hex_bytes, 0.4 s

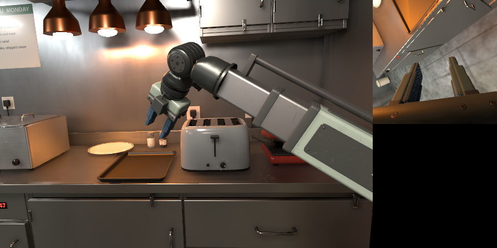R -84 133 714, -39 77 51, 70 61 -37, 46. Camera 399, -1 18 98, 100 5 0

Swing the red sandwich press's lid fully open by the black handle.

CC4A5E6EC7FC788B2C840
